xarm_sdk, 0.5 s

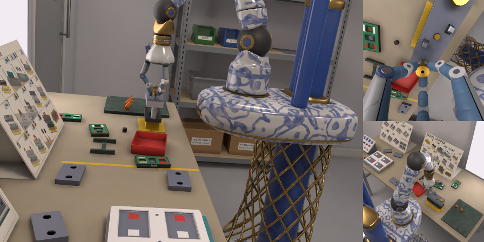R 363 -16 137, 0 -3 -100, -98 18 0, 20, tips 0 -19 146, 15 8 147, -15 8 146. Base. Camera 570 1261 426, -22 -93 -29, -97 20 12
arm.set_servo_cartesian([362.5, -16.1, 137.5, -179.7, -1.5, -100.2])
arm.set_gripper_position(118)
arm.move_thumb(0.0, -19.2, 146.1)
arm.move_index(14.9, 8.3, 146.7)
arm.move_middle(-15.4, 7.8, 146.3)
base.move(0.0, 0.0, 0.0)

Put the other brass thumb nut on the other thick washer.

arm.set_servo_cartesian([362.2, -15.8, 133.2, -179.7, -1.5, -100.2])
arm.set_gripper_position(28)
arm.move_thumb(0.0, -10.6, 142.3)
arm.move_index(5.9, 1.6, 142.2)
arm.move_middle(-5.6, 1.0, 141.3)
